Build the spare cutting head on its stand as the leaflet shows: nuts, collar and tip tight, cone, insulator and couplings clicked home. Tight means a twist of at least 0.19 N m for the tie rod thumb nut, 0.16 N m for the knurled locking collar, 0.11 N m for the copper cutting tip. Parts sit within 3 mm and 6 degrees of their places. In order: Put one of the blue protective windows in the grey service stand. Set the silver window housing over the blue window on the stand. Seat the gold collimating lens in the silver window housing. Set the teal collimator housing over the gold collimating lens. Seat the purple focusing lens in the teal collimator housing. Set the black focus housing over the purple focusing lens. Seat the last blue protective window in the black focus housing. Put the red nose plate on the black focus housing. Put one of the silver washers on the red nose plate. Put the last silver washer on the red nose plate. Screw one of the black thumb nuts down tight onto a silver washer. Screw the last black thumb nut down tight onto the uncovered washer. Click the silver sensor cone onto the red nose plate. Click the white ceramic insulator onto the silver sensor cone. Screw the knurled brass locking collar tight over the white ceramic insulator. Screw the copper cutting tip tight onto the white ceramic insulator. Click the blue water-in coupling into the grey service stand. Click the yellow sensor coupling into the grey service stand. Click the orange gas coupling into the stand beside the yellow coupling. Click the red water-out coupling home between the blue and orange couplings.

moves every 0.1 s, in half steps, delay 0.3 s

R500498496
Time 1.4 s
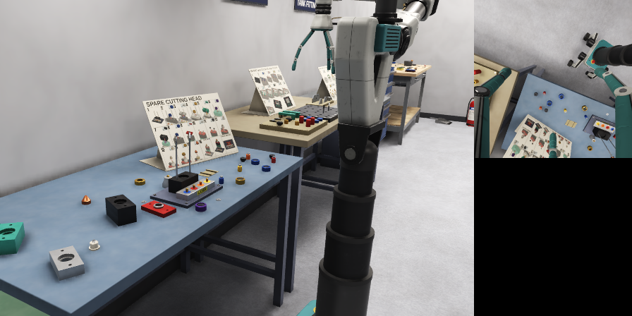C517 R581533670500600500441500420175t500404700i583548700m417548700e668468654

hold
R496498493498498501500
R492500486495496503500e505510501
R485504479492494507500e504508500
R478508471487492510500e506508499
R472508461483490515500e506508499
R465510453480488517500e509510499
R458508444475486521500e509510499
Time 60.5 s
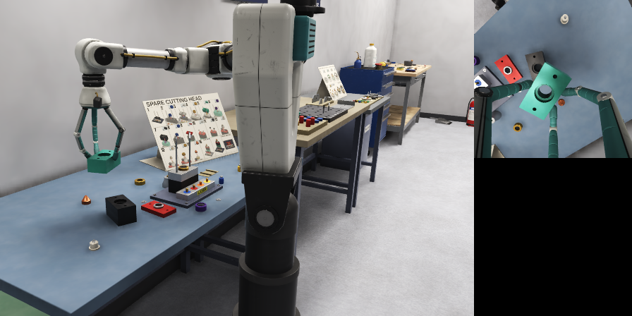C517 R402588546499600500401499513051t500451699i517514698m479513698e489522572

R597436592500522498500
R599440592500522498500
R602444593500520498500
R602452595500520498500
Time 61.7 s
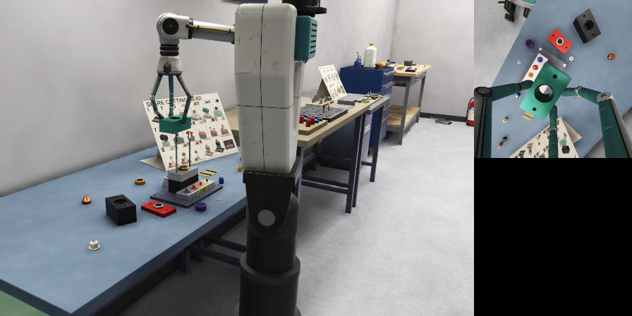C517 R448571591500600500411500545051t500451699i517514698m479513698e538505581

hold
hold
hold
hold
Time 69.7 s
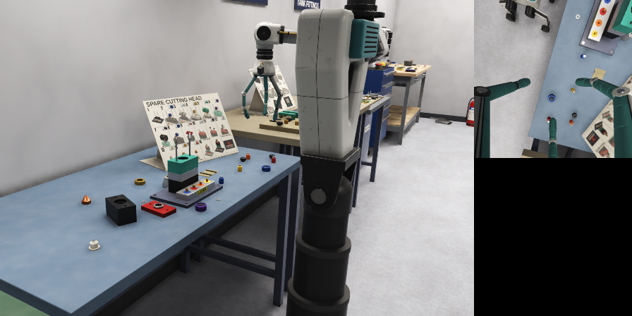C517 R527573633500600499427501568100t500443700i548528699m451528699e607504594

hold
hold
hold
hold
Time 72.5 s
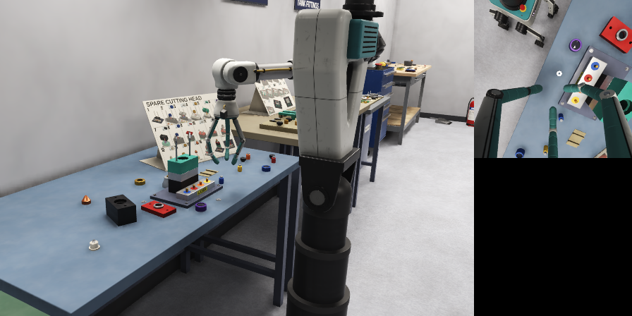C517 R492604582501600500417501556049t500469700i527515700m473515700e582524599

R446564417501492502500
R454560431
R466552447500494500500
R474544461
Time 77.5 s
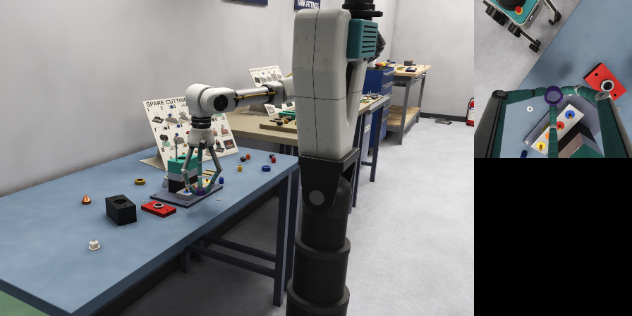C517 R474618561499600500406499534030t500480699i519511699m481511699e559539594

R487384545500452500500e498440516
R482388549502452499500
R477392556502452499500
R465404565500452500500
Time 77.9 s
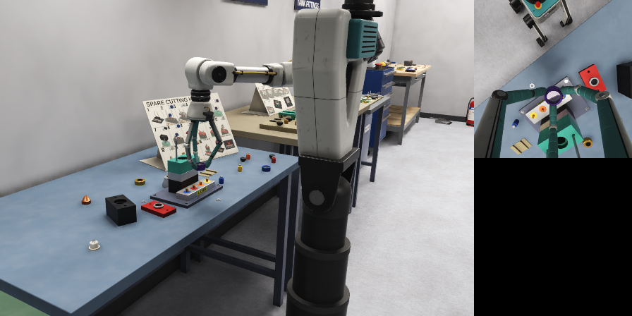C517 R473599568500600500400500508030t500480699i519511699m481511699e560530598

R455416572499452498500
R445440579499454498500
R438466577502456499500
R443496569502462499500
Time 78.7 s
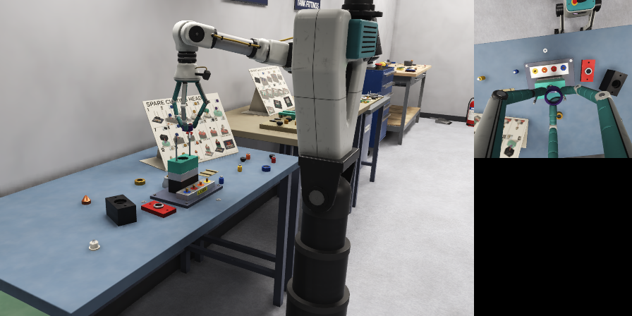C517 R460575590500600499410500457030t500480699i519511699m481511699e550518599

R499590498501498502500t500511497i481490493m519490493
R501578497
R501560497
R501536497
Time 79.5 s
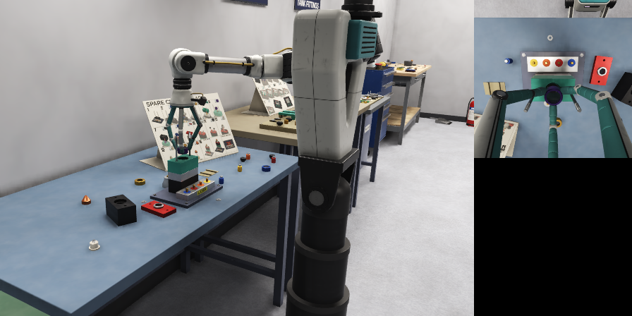C517 R456597594500600500414500449030t500480699i519511699m481511699e548526597

hold
R501504497
R503508497
R503514497
R501516497
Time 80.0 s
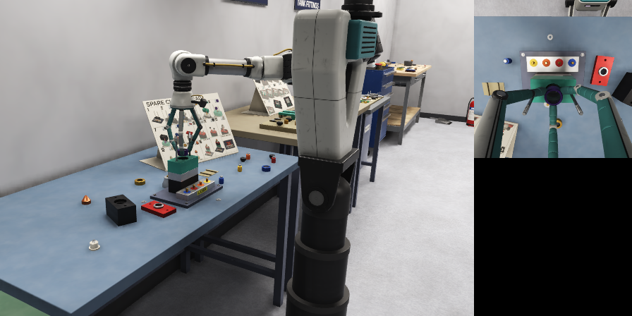C517 R456598594500600500414500449030t500480699i519511699m481511699e548527597

R501516497
R501514497
R501508497
hold
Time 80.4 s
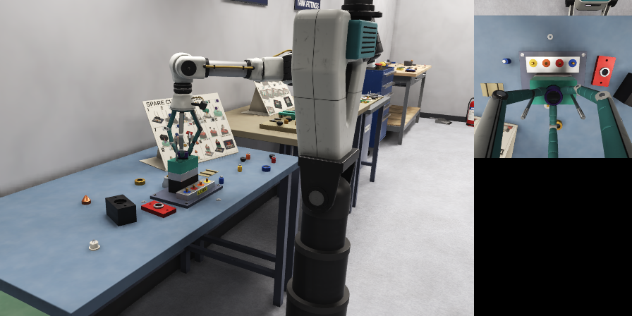C517 R456600594500600500414500449030t500480699i519511699m481511699e549527597

R501500497
hold
hold
Rt500506499i491495497m510495497
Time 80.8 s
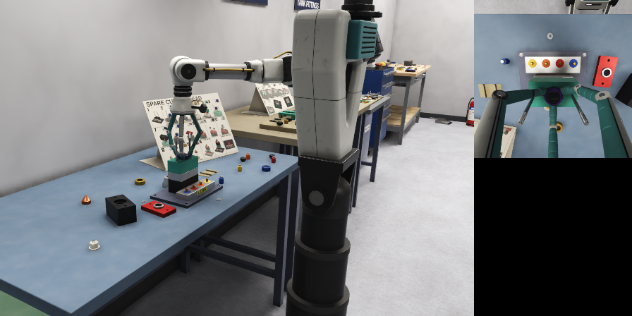C517 R456602594500600500414500449030t500480699i519511699m481511699e549528596

R501498497t500500499i500500501m500500501
Rt500499500i501501500m499500500
Rt500499500i501501500m498501500
Rt500498500i502501499
Rt500498500i502501500m498502500
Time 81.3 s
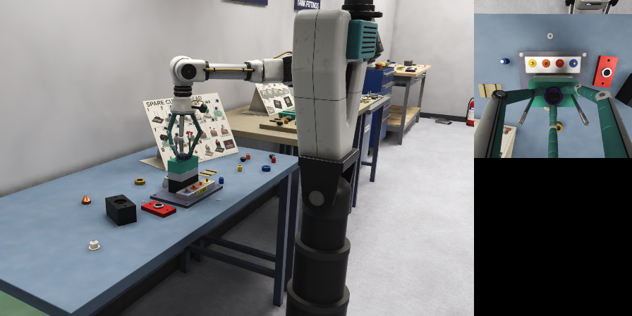C517 R456602595500600500414499449032t500478699i520512700m481512700e549528596

Rt500494500i505503500m494503500
Rm493504500
hold
Ri503501500m496502500
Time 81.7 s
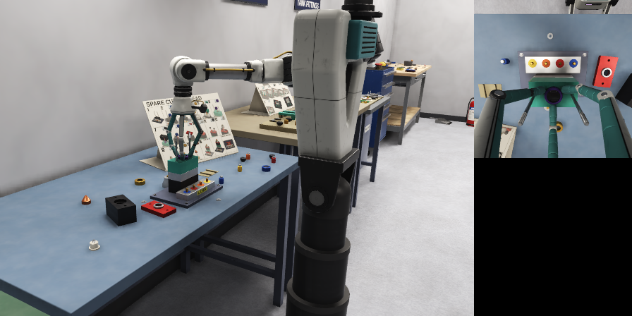C517 R456602595500600500414500449036t500476699i522513699m479512699e549528596

R501486497m500500501
R501462497i500500501m501499500
R501432497t500505499i493496499m507496499
R500404496t500509498i486492497m513493497
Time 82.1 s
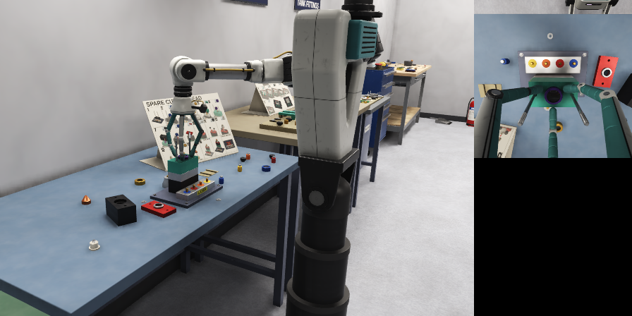C517 R456603594500600500414500449047t500471699i525515699m472516699e549528596

R500394496t500499501i501501500m500500501
R501394497m496502501
R494410485t500490502i511506502m490505502e482460504
R479430468t500489500i510506501m490506500e471470498
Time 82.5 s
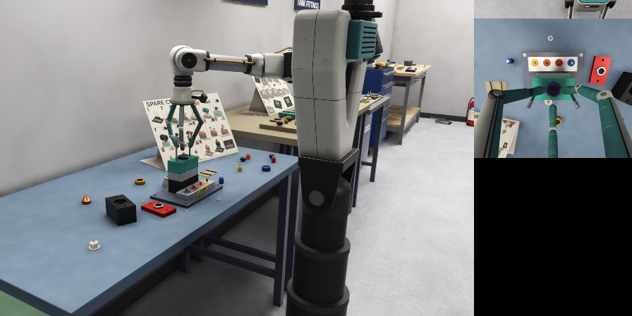C517 R456592594499600500414499449030t500478698i517510697m481511698e549525597

R461450441499498498500t500486500i512507500m487507500
R441470415499496498500t500484500i515509500m485509500
R429486398t500486500i514508500m487508500
R422504388502494499500t500491500i509505500
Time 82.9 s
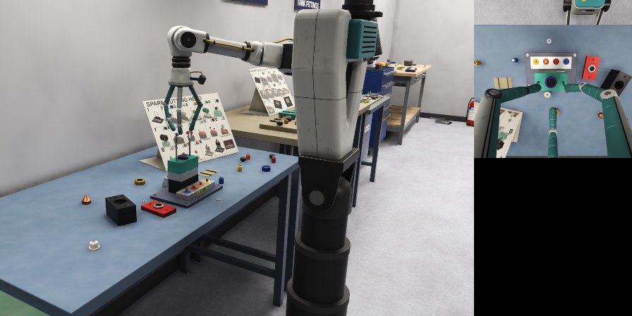C517 R455578592499600500414499449057t500465700i530517700m470517700e546519598

R420522387
R421542389501494502500
R425560393
R428572401501496502500e427534449
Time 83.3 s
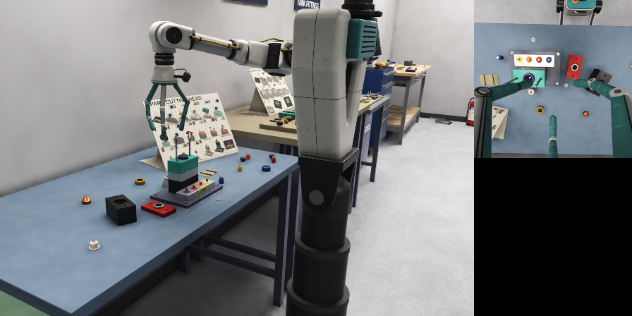C517 R443577576500600500415500447090t500448700i545526700m455526700e534519593

R432582405500496500500
R432586410500494500500
R435592413
R440596417501494502500
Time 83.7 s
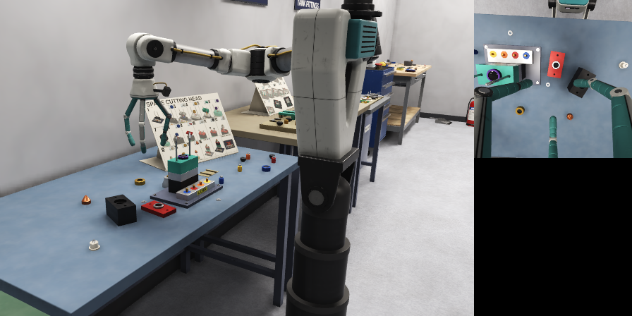C517 R431587560500600500417500445091t500448700i545526700m455526700e520524585

R446592426
R454588435501496502500
R462576449
R473562464501498502500
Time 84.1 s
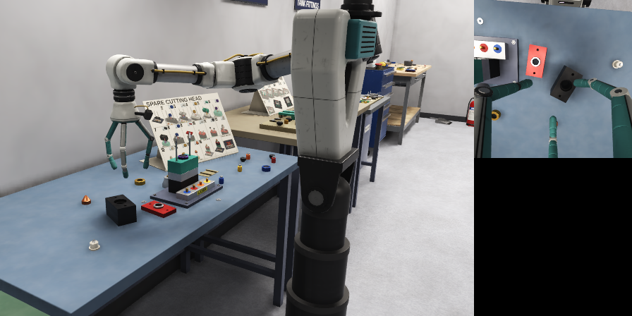C517 R420602546501600500418501442091t500448700i545526700m455526700e508531575

R485544476
R492524486
hold
hold
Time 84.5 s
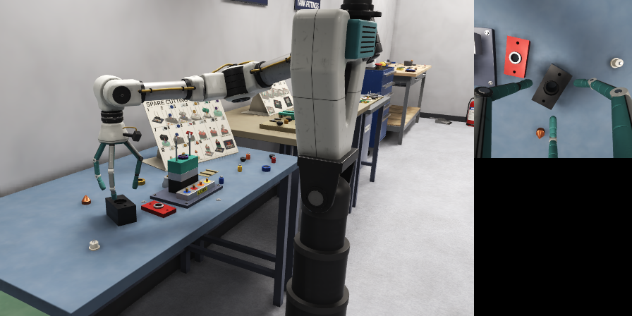C517 R414614539501600500419501441091t500448700i545526700m455526700e502537566

hold
hold
R501516497
R501532497
R501542497e503514492
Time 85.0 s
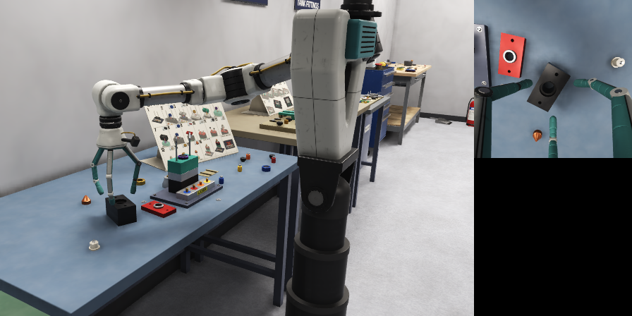C517 R413617538500600500419500441091t500448700i545526700m455526700e501538564

R499538498e500512491
R501526497e502508495
Re501504497
hold
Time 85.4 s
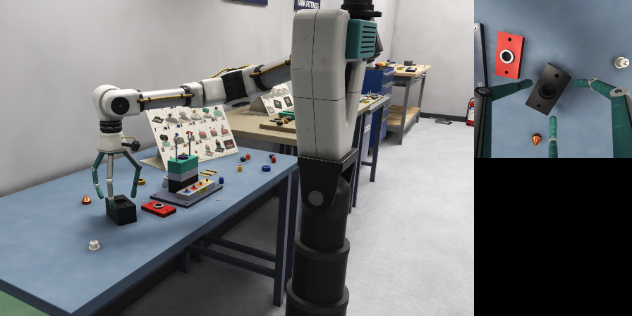C517 R413621538500600500419500441091t500448700i545526700m455526700e501540563

Rt500503500i498499500m502498500
Rt500505500i496497500m504497500
hold
Rt500505500i496497500m504498500
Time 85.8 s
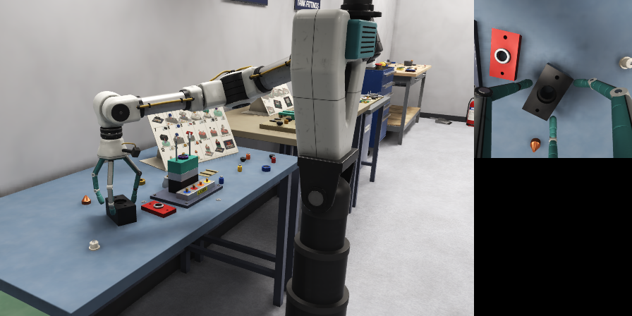C517 R413624538500600500419500441091t500448700i545526700m455526700e501541562

Rt500505500i496498500m505498500
Rt500505500i495498500m504498500
Rt500499500i495498500m504497500
Ri496498500m504497500
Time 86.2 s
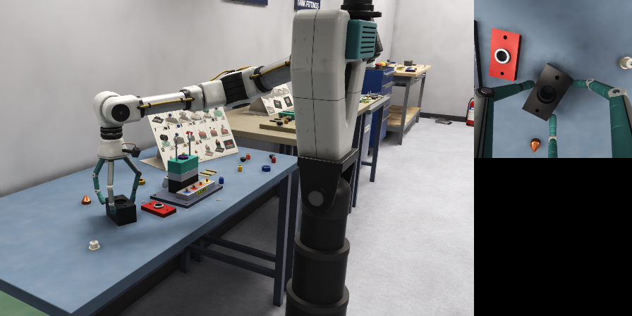C517 R413624538500600500419500441082t500453700i541523700m459523700e501541562

Ri496497500m504497500
Ri496497500m505497500
Ri496497500m505497500
Ri500499500
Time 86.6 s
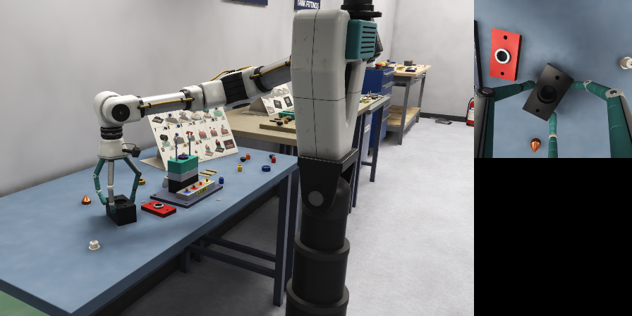C517 R413624538500600500419500441074t500453700i536521700m463521700e501541562

R501498497500500500500i501500500m505497500
Rm505496500
hold
Rm505496500
Rm505495499
Rm505495499
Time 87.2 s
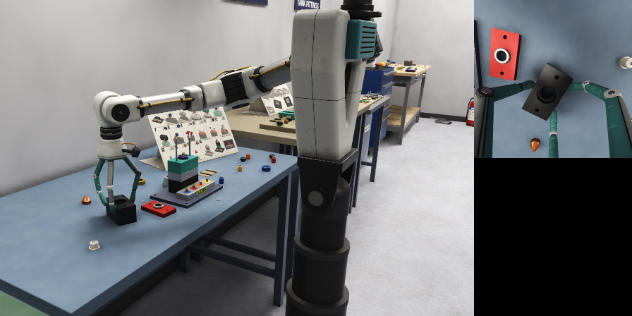C517 R413624538500600500419500441069t500452700i534520700m469519700e501541562

Rm506495499
Rm505495499
Rm505495499
Ri499499500m501497499
Rt500509499i489494498m511491497
Rt500517497i479488495m521486493
Rt500523495i474484492m528481490
Rt500524495i483485494m521481491
Rt500528495i489483496m515479494
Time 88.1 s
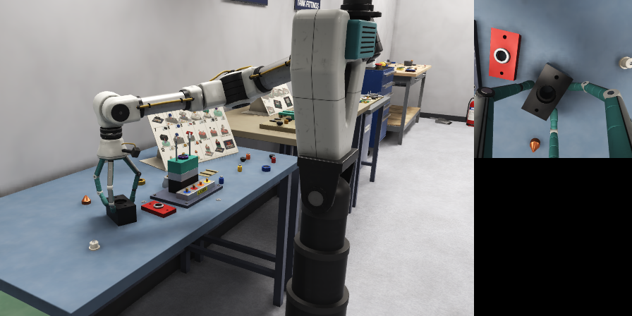C517 R413624537500600500419500441062t500453700i530519699m475518700e501541562

Rt500525496i494484497m510478495
Ri494482497m509477495
Ri495482497m508476494
hold
R503486501500502500500i495482496m507475494
R504466505500504500500i496482497m506475494
R505438517500512500500
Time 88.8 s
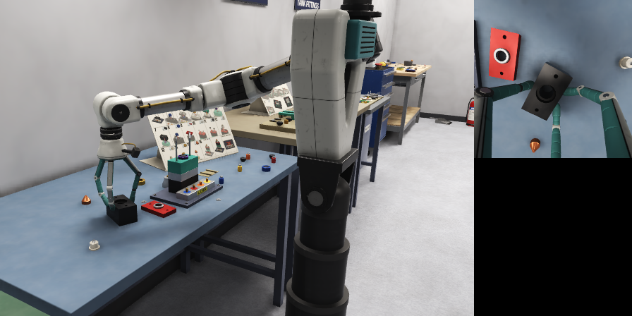C517 R413625537500600500419500441049t500453699i519515697m486516698e501541562

R509410531501524502500i498483497m504476495
R515390550500534500500
R519382564500540500500i499483497m504477495
R521382574499544498500
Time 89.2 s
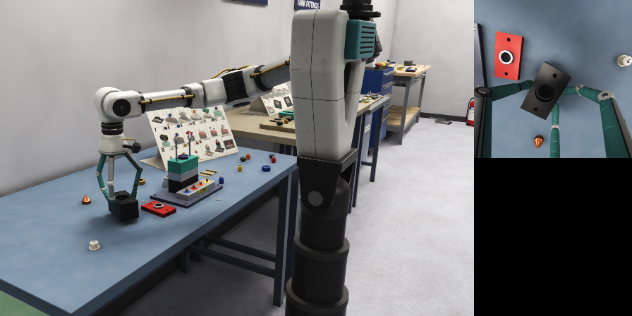C517 R414620539500600500417500444049t500451699i519514698m485514698e502540564

R523384577502544499500e524448544
R526388580501546497500e525448542
R528388584502546499500e527448541
R531390585499546498500e527454536
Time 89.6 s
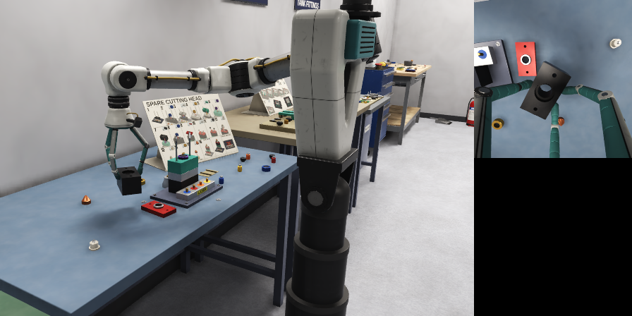C517 R416602550499600499407499464049t500450699i520513698m485513698e506534571

R532392584499544498500e529452535
R537396584501544497500e532452534
R543400588502546499500e536450537
R556410587502546499500e550442544
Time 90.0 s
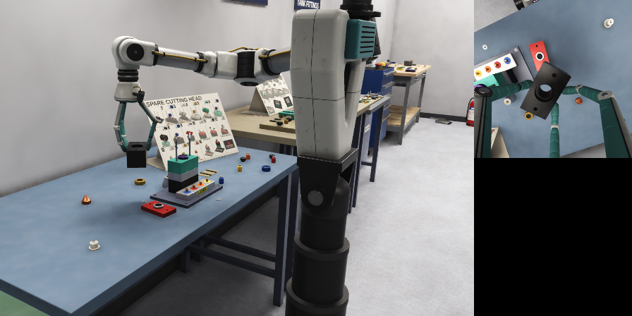C517 R421586564499600500401499489049t500450699i520513698m485513698e511526579

R571422587499546498500e567446549
R586440582499544498500e579460551
R597460576499544498500e591484548
R599482566501540497500e593496542
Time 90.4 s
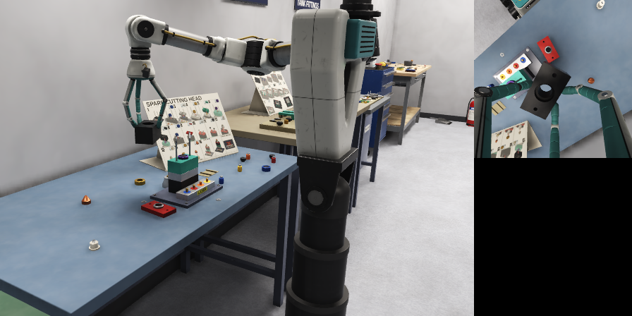C517 R428571578499600500401499514049t500450699i520513698m485513698e517518585

R592498556501536497500
R578508542499530498500
R559514529499524498500
R538512518499518498500
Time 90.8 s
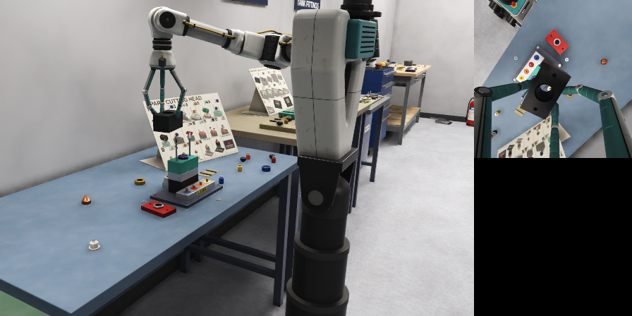C517 R443566591499600500407499538049t500450699i520513698m485513698e531514593

R521506508
hold
hold
hold
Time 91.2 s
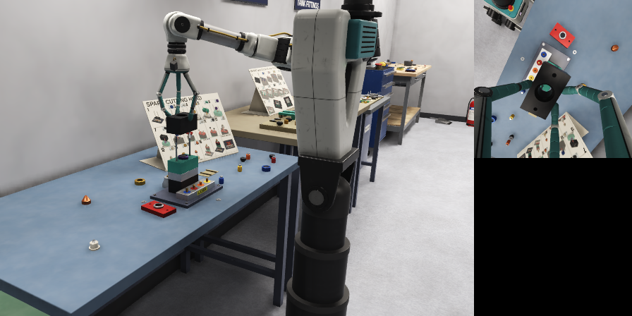C517 R452569597500600500413500550049t500450699i520513698m485513698e542515597

hold
hold
R502492495
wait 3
R502496495t500529495i500483497
R502500495
R499504494500502500500
R500506496
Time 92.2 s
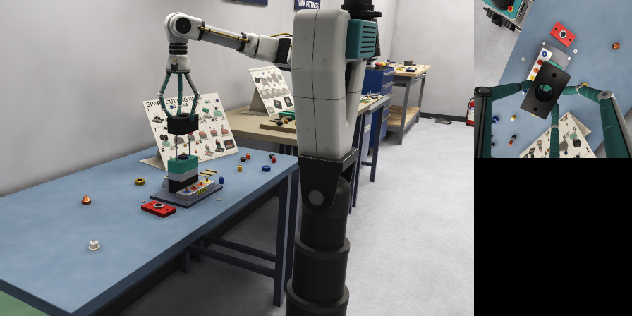C517 R453569597500600500414500551049t500450699i520513698m485513698e543516597

R500508496
R502508495
R502508495
R503504497
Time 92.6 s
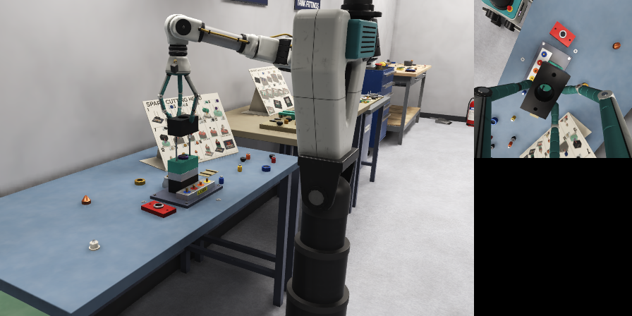C517 R452571597500600500414500551049t500450699i521512698m486513698e543516597

hold
R501496497
hold
hold
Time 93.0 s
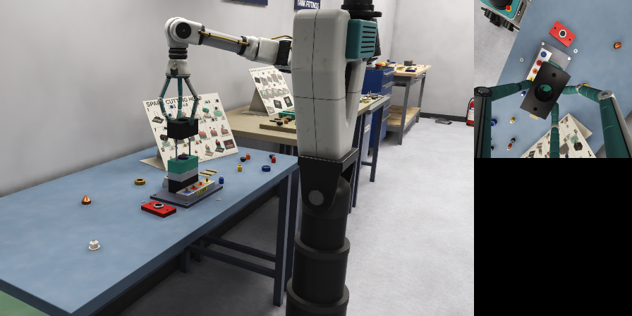C517 R452573597500600500414500551049t500450699i521512698m486513698e543517597

R502508495
R502526495
R502548495
R500564496
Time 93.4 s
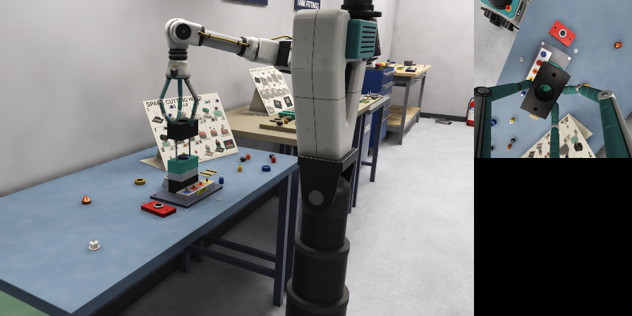C517 R452574597500600500414500551049t500450699i521512698m486513698e543517597

R500568496
R500566496
R502552495
R502540495e501514497
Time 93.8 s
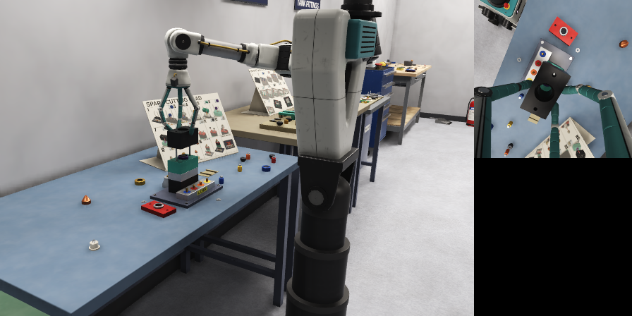C517 R452583597500600500414500551049t500450699i521512698m486513698e544521597

R502522495e502506499
Re500502500
R500500496
Rt500530495i499484497m503478495
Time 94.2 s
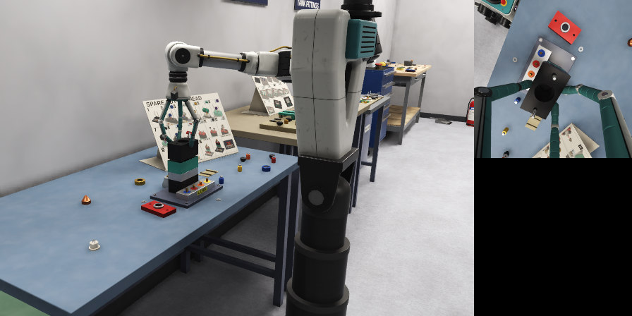C517 R452592597500600500414500551049t500450699i521512698m486513698e545525596

hold
hold
R501494497
hold
hold
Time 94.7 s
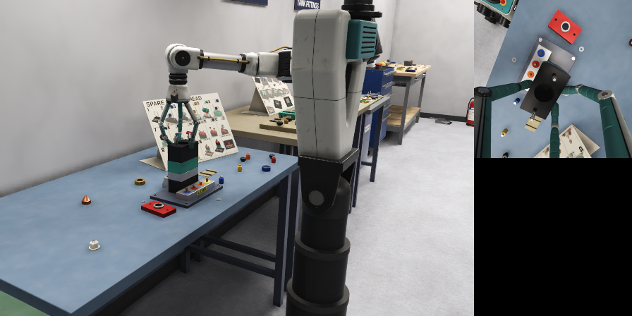C517 R452593597500600500414500551049t500450699i520512698m486513698e544525596

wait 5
R501496497t500521497i497493498m503487497
Rt500506500i500497500m501496500
Rt500499500i501500500m499500500
Rt500499500i502500500m498500500
Rt500499500i502500500m498500500
Rt500498500i503501500m497501500
Rt500495500i509504500m491503500
Rt500488500i522511501m477509501
Rt500486500i524513501m470513501
Rt500491500i518510501
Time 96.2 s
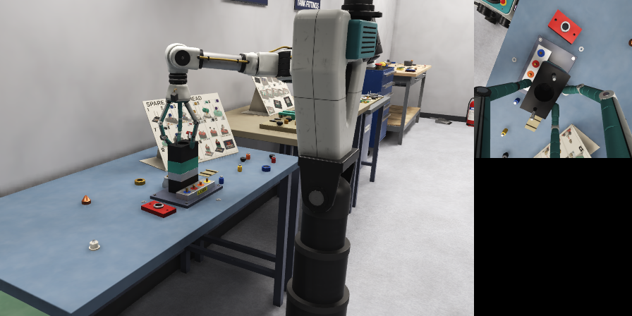C517 R452593597500600500414500551056t500446699i523514698m483515698e544525596

R500498496t500498500
Rt500503500
Rt500504500
Rt500505500m499500500
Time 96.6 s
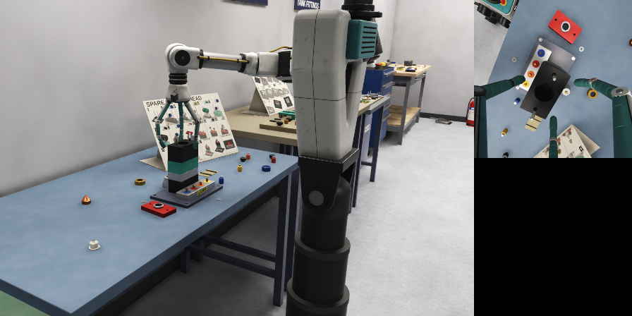C517 R452593597500600500414500551105t500432699i548527699m453528699e544525596

Rt500504500
Rt500505500
Rt500504500
Rt500504500
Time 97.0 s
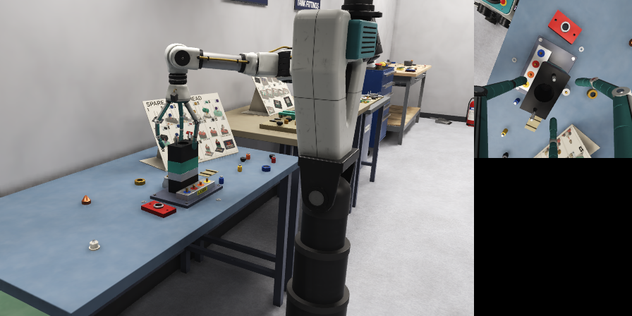C517 R452593597500600500414500551104t500437699i548528699m452528699e544525596

R501492497
R503474497
R503452497
R501430497
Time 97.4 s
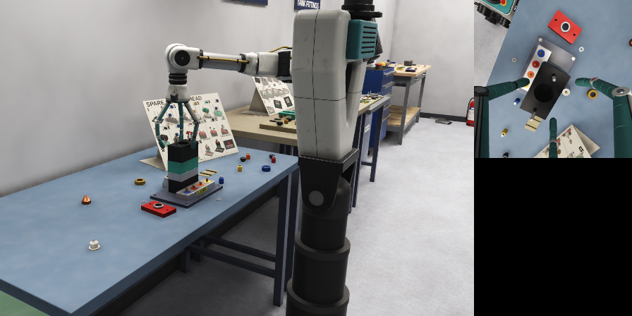C517 R452593597500600500414500551100t500442699i548528699m452528699e544525596

R504420500t500504500i497498500m503498500
R517426510t500510500i492496500m508495500
R535440526t500513500i489494500m510494500
R561458545t500512500i489494500m510494500
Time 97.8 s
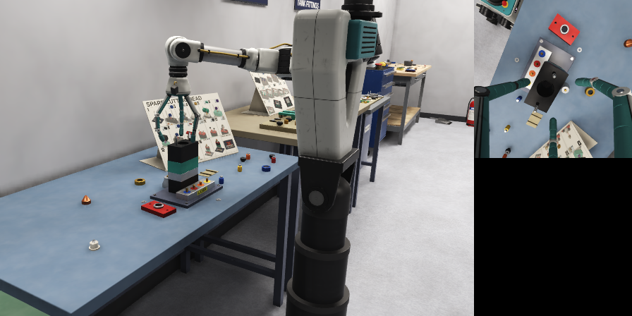C517 R452586597500600500414500551100t500443699i548528699m452528699e544523596

R583474564t500512500i490494500m510494500
R597492576500498500500t500512500i490494500m510494500
R603506581t500501500i498499500m502499500e596486515
R606524582t500507499i490494498m509495498e603490510
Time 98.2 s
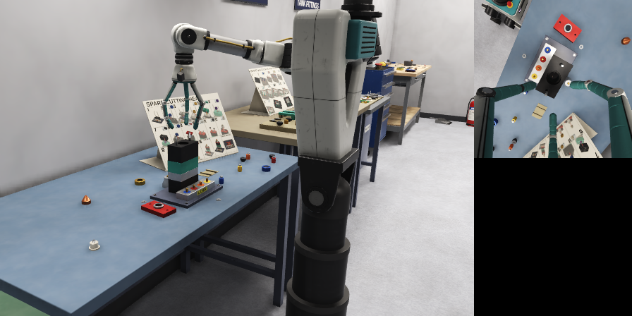C517 R459577602500600500414500551073t500458699i537521699m463522699e548519598

R605538581t500502500i498499500m502499500e596490506
R603550575i497498501m504498501
R600556574t500504500i494497500m506496500
R599560572502498499500t500513498i483490496m517490496
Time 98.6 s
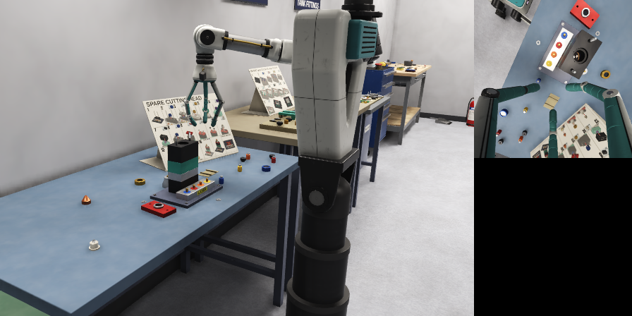C517 R475579615499600500414500551053t500467699i528516698m471517698e564517601

R599564572t500504500i496498499m504497499
R599566572t500496501i507504501m494504501
R597568571
R597568571
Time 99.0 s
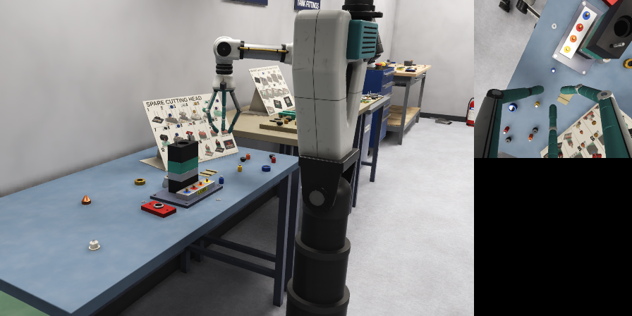C517 R491588628500600500413500550029t500476698i517510697m483510697e578516601

R597568571
R596570569500498500500t500499500
R595572567
R592572566
